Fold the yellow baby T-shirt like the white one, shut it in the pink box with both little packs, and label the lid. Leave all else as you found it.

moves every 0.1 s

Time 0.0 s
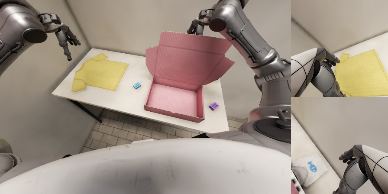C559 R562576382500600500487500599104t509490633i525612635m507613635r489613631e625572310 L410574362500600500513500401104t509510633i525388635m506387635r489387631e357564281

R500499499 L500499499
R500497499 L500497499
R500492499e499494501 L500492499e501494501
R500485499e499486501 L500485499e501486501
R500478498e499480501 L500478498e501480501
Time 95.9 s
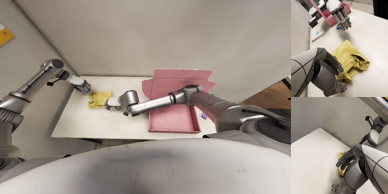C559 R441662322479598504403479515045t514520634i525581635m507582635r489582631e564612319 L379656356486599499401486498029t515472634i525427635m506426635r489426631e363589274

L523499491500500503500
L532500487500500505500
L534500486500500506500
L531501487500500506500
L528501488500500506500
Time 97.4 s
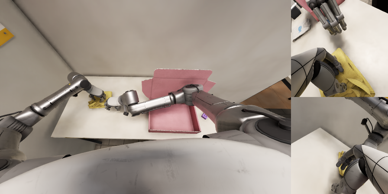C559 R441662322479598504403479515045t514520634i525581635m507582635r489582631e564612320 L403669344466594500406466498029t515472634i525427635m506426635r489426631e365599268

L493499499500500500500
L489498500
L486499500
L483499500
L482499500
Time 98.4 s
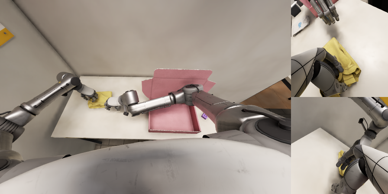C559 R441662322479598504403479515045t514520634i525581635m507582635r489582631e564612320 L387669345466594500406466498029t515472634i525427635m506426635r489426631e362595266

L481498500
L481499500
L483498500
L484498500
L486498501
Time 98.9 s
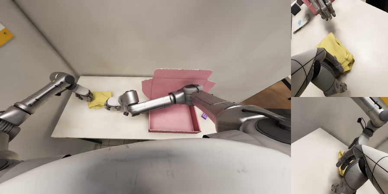C559 R441662322479598504403479515045t514520634i525581635m507582635r489582631e564612320 L377669346466594500406466498029t515472634i525427635m506426635r489426631e360592265

L489498501
L493497501
L496496502500499499500
L500493504500499498500
L502489505500498497500
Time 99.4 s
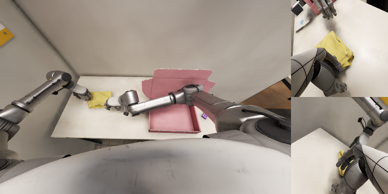C559 R441662322479598504403479515045t514520634i525581635m507582635r489582631e564612320 L374667348468595499405468497029t515472634i525427635m506426635r489426631e360591266

L503484507500498496500
L504480509500498496500
L507477511501498496500
L509475512500498496500
L508480510500498497500
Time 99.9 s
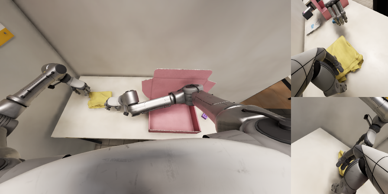C559 R441662322479598504403479515045t514520634i525581635m507582635r489582631e564612320 L377657353475597498403475494029t515472634i525427635m506426635r489426631e360588270

L505489505
hold
hold
hold
hold
Re499503498
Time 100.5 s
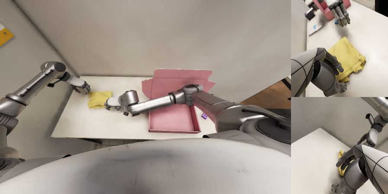C559 R441662322479598504403479515045t514520634i525581635m507582635r489582631e564612320 L378656354476597498403476493029t515472634i525427635m506426635r489426631e360587271

Re500516486
Re498528473
Re496533464
Re492533460
R501499499e488532457
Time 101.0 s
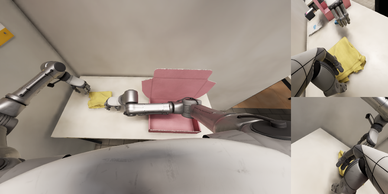C559 R441662322479598503403479515045t514520634i525581635m507582635r489582631e563625306 L378656354476597498403476493029t515472634i525427635m506426635r489426631e360587271

Re484531455
Re482526458
hold
Re493505490
hold
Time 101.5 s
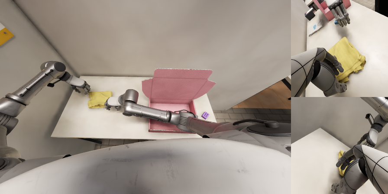C559 R441662322479598503403479515045t514520634i525581635m507582635r489582631e557635290 L378656354476597498403476493029t515472634i525427635m506426635r489426631e360587271

hold
hold
R497499502500500499500t501505500i500497500m500497500r500497500 L512499502500499499500t500503499i500497500m500497500r500497500
R493499505i500495500m500495500r500495500 L522499505500498499500i500496500
R490499507500499499500t500502500i500499500m500499500 L527499506500497499500t500502500e506503509
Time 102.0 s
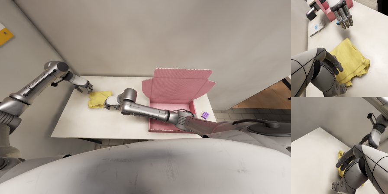C559 R439662323480598503403480515037t514524634i525578635m507578635r489579631e555634291 L383656356477597498403477491035t514475634i525424635m506424635r489423631e362589272

R491499507500499499500t501508499i499496500m500499500 L526499506501497498500
R491499507t500501500i500499500m500499500 L525499506501497498500
R491499506500500499500t500505499i499497500 L525499505501497498500
R491499507500499498500t499497500i500501500 L525499505500497498500
R491499507i500501500m500499500 L525500505500498498500
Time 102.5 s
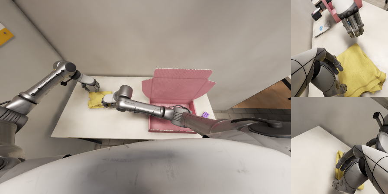C559 R434662328483599503402483513033t515527634i525576635m507577635r489577631e549631295 L396656359480598497403480486035t514475634i525423635m506423635r489423631e364591275

R492500507500499499500i500501500 L525500505501498498500
R492500507 L524500504501497499500
R492500507500499499500 L524501504500497499500
R492500507 L524502504500497498500
R492500507500499499500 L523504504501497498500
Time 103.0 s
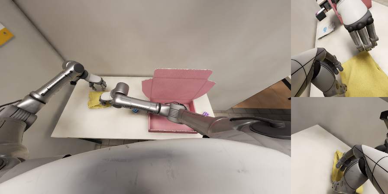C559 R429663331485599502402485512035t514525634i525577635m507576635r489577631e544628299 L408657362484599496403483481035t514475634i525423635m506423635r489423631e368594278

R492502507500499499500 L523507503501497498500
R492503507500499498500 L523509503501497498500
R492503506 L522512503501497498500
R492503507500498499500 L521513502501497498500
R494504506 L520513502501498498500
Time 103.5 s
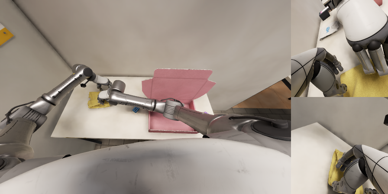C559 R424665336488599501401488509035t514525634i525577635m507576635r489577631e538624303 L419664363487599497404487475035t514475634i525423635m506423635r489423631e374600280

R497502504 L513507501
R500500501501500500500 L507502500501499499500
hold
L501499498500500500500
hold
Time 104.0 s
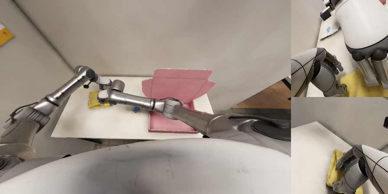C559 R424666336488599502401488509035t514525634i525577635m507576635r489577631e536623304 L422665364488599497404488474035t514475634i525423635m506423635r489423631e375602280

R501499499
hold
L500499500
hold
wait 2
R500503500 L501503499
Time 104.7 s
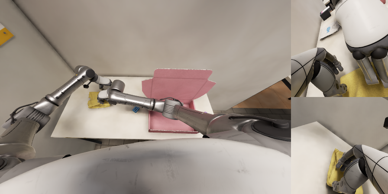C559 R424666336488599502401488509035t514525634i525577635m507576635r489577631e536623304 L422665364488599497404488474035t514475634i525423635m506423635r489423631e375602280

R499507500500499500500 L500507498500501500500
R499509501500498500500 L500509498
R499508501 L500509498500501500500
R499508501500499500500 L500509498
R499508501499499500500 L500509497500501500500
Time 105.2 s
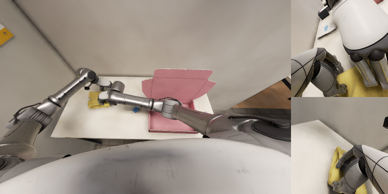C559 R423670337488599501401488507035t514525634i525577635m507576635r489577631e535623304 L421670364488599497404488476035t514475634i525423635m506423635r489423631e377604280

R499508501500498500500 L500509498501502500500
R500508501 L500508498
hold
R501501499 L501501499
L501499499
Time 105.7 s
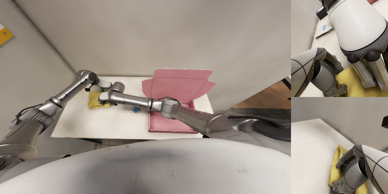C559 R422674338488599501401488505035t514525634i525577635m507576635r489577631e534622304 L421674363489599498403488477035t514475634i525423635m506423635r489423631e378605280

hold
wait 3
R500501500 L501501499
R500502500
R501503499 L501501499
R501503499 L500500499
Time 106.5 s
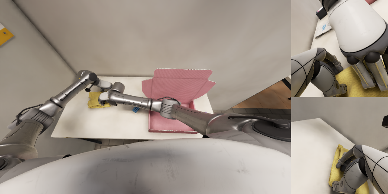C559 R422675338488599501401488505035t514525634i525577635m507576635r489577631e533622304 L421674363488599498403488477035t514475634i525423635m506423635r489423631e378605279

R501503499 L501501499t500501500
R500502499 L501501499
R500502499 L501501499
L500501499
R501502499t500500501m500501501
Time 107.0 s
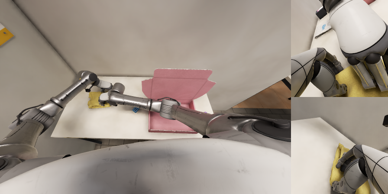C559 R421676338488599501401488505035t514525634i525577635m507576635r489577631e533622304 L420675363488599498403488477035t514475634i525423635m506423635r489423631e378605280

L501501500
Ri501500500 L501501500
R501502499m500502501 L501501499t500501500
R501503499t500499500 L500501499
Rm499503501 L500501499
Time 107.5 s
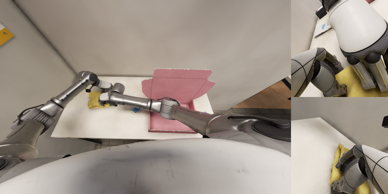C559 R421676338488599501401488505034t514525635i525576635m507575635r489577631e532623303 L420676363488599498403488477036t514475634i525423635m506423635r489423631e378606280

L500501499
Rm500503502 L501501499
Rm500503502
Ri499500501
Rt500499499
Rm500504501
Rm500504502 L500501500
hold
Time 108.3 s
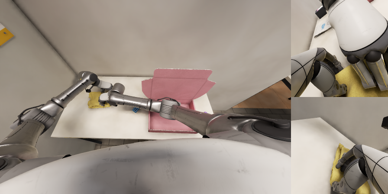C559 R421676338488599501401488505035t514524634i524576636m506576635r489577631e532623304 L420676363488599498403488477035t514475634i525423635m506423635r489423631e378606280

Ri500501499m501505502 L500502499
hold
R501503500
Rt500501501 Lt500502501
Rt500502500i500499500m500501500r500497500
Rt500506499i500496499m500498499r500494500
Rt501509498i500494499m500497499r500494500
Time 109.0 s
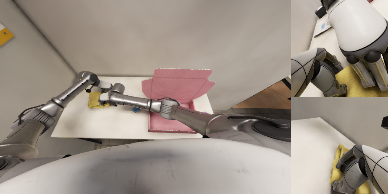C559 R421676338487599501401487505031t515527633i525575635m507574634r489573632e532623304 L420677363488599498403488477035t514475634i525423635m506423635r489423631e378606280

Rt500506499i500496499m500498500
Rt500502500i500499500m500499501
Rt499499500r500498500
Rt499498501 Lt500503500
R503503499t500504499i500497500m500498500r500498500 Lt500498500i500503500m500503500r500503500
Rt500511498i499493499m500496500 Lt500494499i500502500m500501500r500505500
Rt501516496i499491498m500494499r500498500 L501502499t501482496i499508498m500504499
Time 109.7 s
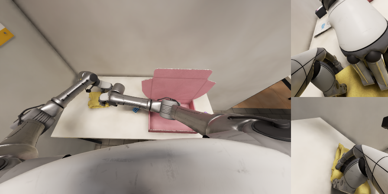C559 R421676338487599501401487505023t516532633i525571634m506573634r489570632e532623304 L420677363488599498403488477032t515473634i525425635m506425635r489426631e378606280

R502504500t500512497r500498500 L501502499t503472491i499514496m500507497r500503500
Rt501516494i499490497m500492498r500497500 Lt503471490i498515496m500508498r500502500
Rt500514495m500492499r500497500 Lt502478492i499512497m500507498r500503500
Rt501516494i499490497m500491499 Lt500485494i499509498m500505499r500503500
Rt500515494i499490497r500498500 L501502500t501484494i499510497m500505499r500503500
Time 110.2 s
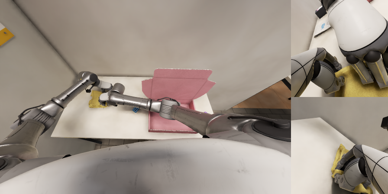C559 R421676338487599501401487505006t518544630i524564633m507568634r489567632e532623304 L420677363488599498403488477006t518455630i524434633m506432633r489430631e378606280

Rt501516494i499489497m499491498r500497500 Lt501483493i499511497m500506499r500503500
R503504499499500499500t501515494r500496500 Lt501483493r500503500
Rt501517493i499488496m499490498 Lt501482492i499512496m500506498r500503500
R503505500t501518492i499487495m500490497r500496499 Lt501481492i498513496m500507498r500503500
Rt501519492 Lt501481492
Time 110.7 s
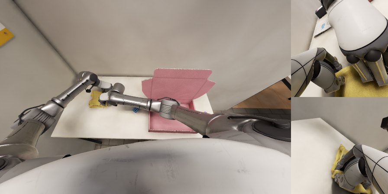C559 R421676338487599501401487505004t518544631i524563634m506565634r489563632e532622304 L420677364488599498403488477005t518455631i524435634m507434634r489436631e378606280

R503504500t501519492 Lt501481492
Rt501519491i498487495 Lt501480491i499514495m499507498r500501500
Rt501520491i498486495m500490497r500497500 L501503499t501480491r500501500
Rt501520491 Lt502480491
Rt501520491 Lt502480491m500507497r500501500
Rt502521491i499485495m499490497r500497499 Lt502479491
Rt502521491 Lt502479491
Rt502521491 Lt502479491m500508498
Rt502522490i497485494m499489496r500496499 Lt502479491r500501500
Rt502522490 Lt502479491i498515495
Rt502523490 Lt502479491m500508497
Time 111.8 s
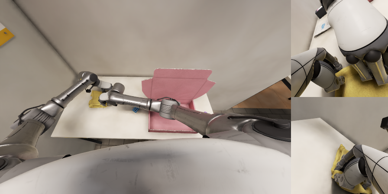C559 R421676338487599501401487505003t518544632i524562635m506564635r489560632e532622304 L420677364488599498403488477004t518455631i525435634m506434635r489438632e378606280

R503501499t502523490 L501499499t502479491r500501500
R503497499t502523490e502495507 L501494499t502478490i497516494m500509496
R503493499500500498500t502523489i498484493m500489496e503492511 L501491499500500499500t502478490r500502500
R503489497500500498500t502523489e502491511 L501488498t502478489
R502487496t502523489e501493509 L501486497t502478490
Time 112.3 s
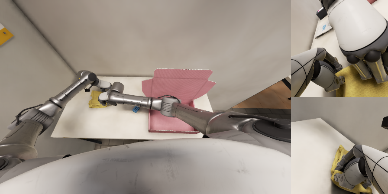C559 R422674337489599501401489505002t518544632i523562635m506562635r489559632e534620306 L420674363489599498403489477004t518455632i525435635m507434635r489439632e377605279

R501488497499500499500t502524489 L500486497500500499500t502478490
R501488497t502524489i499483493r500498500 L500487498t502478490
R501488498500500499500t502524489 L501487499t502478490
R501488498500500499500t502524489 L501487499500500499500t502478490
R501488497500500498500t502524489r500497499 L501487498t502478490
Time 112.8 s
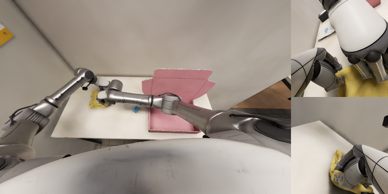C559 R422668336491600500401491505002t518544632i525562635m506562635r489559632e534619309 L420668362490600498403490477004t518455632i525435635m507434635r489440632e375603278

R501491497t502524489 L501491498t502478490
Rt502524489 Lt502478490
Rt502524489 Lt502478490
Rt502524489 Lt502478490
Rt502524489 Lt502478490
Rt502524489 Lt502478490m499510497
R501496498t502524489 L500496498t502478490
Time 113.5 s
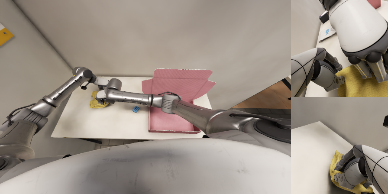C559 R422666336492600500400492505002t518544632i525562635m506562635r489558632e534618309 L420666362491600498403491477004t518454632i525435635m507434635r489440632e374602278

R500488494t502524489 L499489494500500499500t502478489i498517494
R499482491t502524489 L498482491t502477489m500510496
R499479489500499499500t502524489 L498479490501499499500t502477489r500501500
R499479489t502524489m500489496 L499479490501499499500t502477489i497517494
R500479490t502524489 L499480490500499498500t502476489
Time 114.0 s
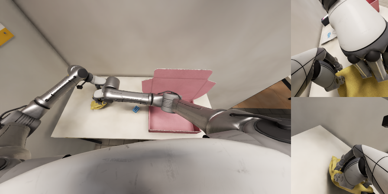C559 R421659333493600500400493504002t518544632i525562635m506562635r489558632e534617311 L419658359493600499403493477004t518455632i526435635m506435636r489440632e369599274

R500480490500499500500t502524489 L499480490t502476489i497518493
R500480490t502525489 L499479490500499499500t502476489m500511496
R500480489500499499500t502525489 L500480489500499499500t502476489r500501500
R501479489500499499500t502525489 L500480488500499498500t502476488
R501479489500499499500t503525489m499489495r500497499 L500480489t502475488m499511495
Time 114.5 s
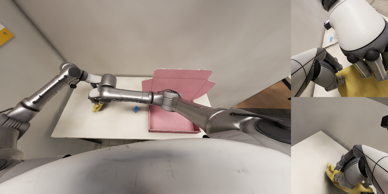C559 R421648327494600500400494503002t518544633i525562635m507562636r489558632e533615312 L419647353496600499403496475003t518455632i525435635m507435636r489441632e364596269

R501480489500499499500t503525488i497483493 L500480489500499499500t502475488
R501480489500498499500t503525488 L501480489500499499500t502475488
R501480488500498499500t503525488 L501481489500499499500t502475488
R502480488500498499500t503525488 L502481489500499499500t502475488
R503481488500498498500t503526488 L502481488500498499500t502475488
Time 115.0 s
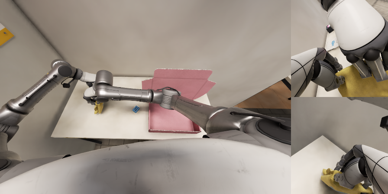C559 R421638322495600501400495500002t518543633i525561635m506562636r489557632e532613314 L419638348497600500404497473003t518455632i525435635m506435636r489441632e360591265

R504480488t503526488 L502480488500498499500t502475488
R504481488499498499500t503526488 L503481488500498499500t502475488
R504481488499498498500t503526488 L503480488t502475488
R505481488500498498500t503526488 L504481488500499499500t502475488
R505480487t503526488 L504481488500498499500t502475488
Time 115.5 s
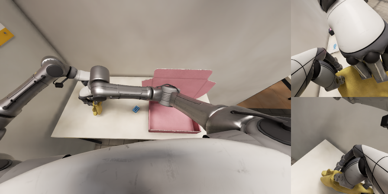C559 R422628316498600500400498497002t518543633i525561635m506562636r489557632e530609317 L419628342499600500405499470003t518455632i525435635m506435636r489441632e356587260

R505481487500498499500t503526488e499485513 L505482487500498499500t502475488
R505484489t503526488e500481517 L504484488t502475488
R504490494500499499500t503526488 L502490494t502475488
Rt503526488 Lt502475488
Rt503526488 L501499500t502475488
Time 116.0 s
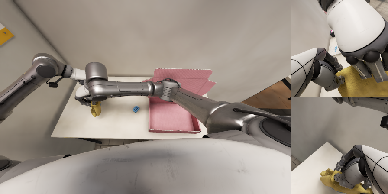C559 R424622313500600500400500495002t518543633i525561635m506562636r489557632e530604322 L421622338500600500405500468003t518455632i525435635m506435636r489441632e354584258

Rt503526488m500489495 Lt502475488
Rt503526488 Lt502475488
Rt503526488 Lt502475488
Rt503526488 Lt502475488
Rt503526488 Lt502475488
Rt503526488 Lt502475488
Rt503526488 Lt502475488 B497496498
Rt503526488 Lt502475488 B490488494
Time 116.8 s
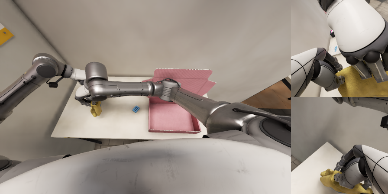C559 R424622312500600500400500495002t517543633i525561635m506562636r489557632e531604321 L421622338500600500405500468003t518455632i525435635m506435636r489441632e354584257

Rt503526488 Lt502475488 B480478489
Rt503526488 Lt502475488 B471468484
Rt503526488 Lt502475488 B465460480
Rt503526488 Lt502475488 B460454478
Rt503526488 Lt502475488 B458452477
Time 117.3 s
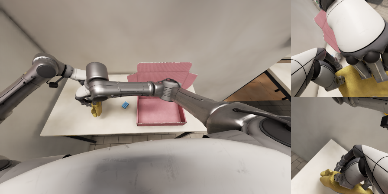C559 R425622312499600500400499495002t517543633i525561635m506562636r489557632e531604322 L421622338500600500405500468003t518455632i525435635m506435636r489441632e354584258

Rt503526488 Lt502475488 B458453477
Rt503526488 Lt502475488 B462457478
Rt503526488 Lt502475488 B467463481
Rt503526488 Lt502475488 B474471485
Rt503526488 Lt502475488 B483480491
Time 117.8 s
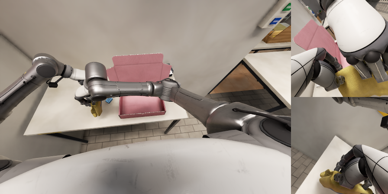C559 R423622313499600500400499495002t517543633i525561635m506562636r489557632e529604322 L420622338499600500405500468003t518455632i525435635m506435636r489441632e352584258

Rt503526488 Lt502475488 B493491496
Rt503526488 Lt502475488
Rt503526488 Lt502475488
Rt503526488 Lt502475488
R503498496500500500500t503526488 Lt502475488
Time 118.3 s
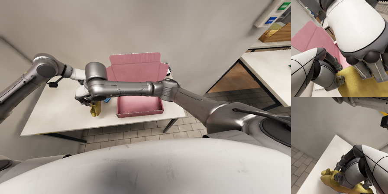C559 R424622313500600500400500495002t517543633i525561635m506562636r489557632e531604321 L421622338500600500405500468003t518455632i525435636m506435636r489441632e354584257

Rt503526488 Lt502475488
Rt503526488 Lt502475488
R501499500t503526488 Lt502475488
Rt503526488 Lt502475488
Rt503526488 Lt502475488
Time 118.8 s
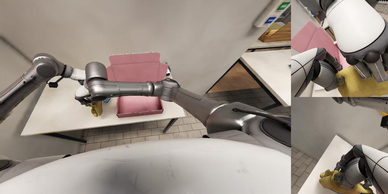C559 R424622312500600500400500495002t517543633i525561635m506562636r489557632e530604322 L421622338500600500405500468003t518455632i525435636m506435636r489441632e354584258

Rt503526488 Lt502475488
Rt503526488 Lt502476488
Rt503526488 Lt502476488
Rt503526488 Lt502475488
Rt503526488 Lt502476489
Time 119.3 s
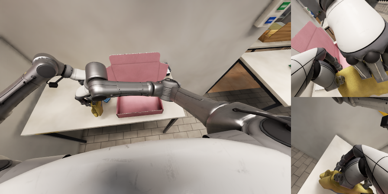C559 R424622312500600500400500495002t517543633i525561635m506562636r489557632e530604322 L421622338500600500405500468003t518455632i525435636m506435636r489441632e354584258

Rt503526488 Lt502476489
Rt503526488 Lt502476488
Rt503526488 Lt502475488
Rt503526488 Lt502475488
Rt503526488 Lt502475488
